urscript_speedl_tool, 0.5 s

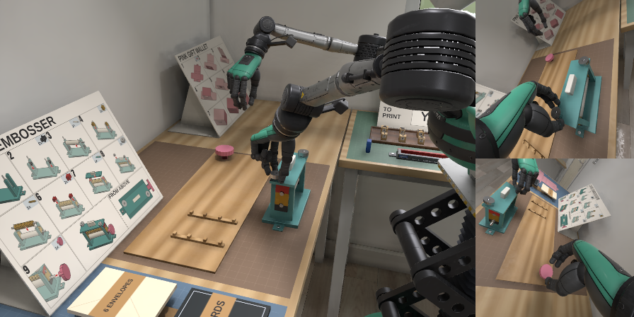R 29 382 1203, 0 100 -1, -58 -1 -81, 28, tips 15 25 124, 23 69 126, 6 68 126, -10 40 66, -21 39 60. L 89 431 860, 0 100 0, 42 0 -91, 29, tips 15 -25 125, 24 -69 126, 6 -69 125, -9 -40 66, -21 -39 59. Base. Camera 1295, 0 42 91, 100 -1 0

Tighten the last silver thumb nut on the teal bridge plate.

speedl(in_tool([0.000, 0.000, 0.000, 0.00, 0.00, 0.00]), a=5) # right
rq_move(180) # right
set_thumb([0.000, 0.000, 0.000]) # right
set_index([0.000, 0.000, 0.000]) # right
set_middle([0.000, 0.000, 0.000]) # right
set_ring([0.000, 0.000, 0.000]) # right
set_little([0.000, 0.000, 0.000]) # right
speedl(in_tool([-0.002, -0.001, -0.001, -0.01, 0.00, -1.57]), a=5) # left
rq_move(178) # left
set_thumb([0.000, 0.000, 0.000]) # left
set_index([0.000, 0.000, 0.000]) # left
set_middle([0.000, 0.000, 0.000]) # left
set_ring([0.000, 0.000, 0.000]) # left
set_little([0.000, 0.000, 0.000]) # left
set_base([0.000, 0.000, 0.000])
